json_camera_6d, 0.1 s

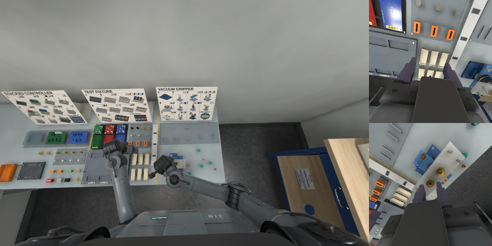R -98 257 767, 0 31 95, 76 62 -20, 31. L -353 187 807, 0 31 95, 100 -3 1, 71. Base. Camera 980, 0 -31 -95
{"right": {"position": [-0.098, 0.257, 0.767], "rotation": [0.649, -0.724, 0.233, 0.761, 0.616, -0.204], "gripper": 0.031}, "left": {"position": [-0.353, 0.187, 0.807], "rotation": [-0.031, -0.950, 0.311, 1.000, -0.030, 0.007], "gripper": 0.071}, "base": [0.000, 0.000, 0.000]}

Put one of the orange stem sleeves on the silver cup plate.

{"right": {"position": [-0.096, 0.255, 0.760], "rotation": [0.536, -0.803, 0.261, 0.844, 0.509, -0.167], "gripper": 0.028}, "left": {"position": [-0.353, 0.187, 0.807], "rotation": [-0.031, -0.950, 0.311, 1.000, -0.030, 0.008], "gripper": 0.071}, "base": [0.000, 0.000, 0.000]}
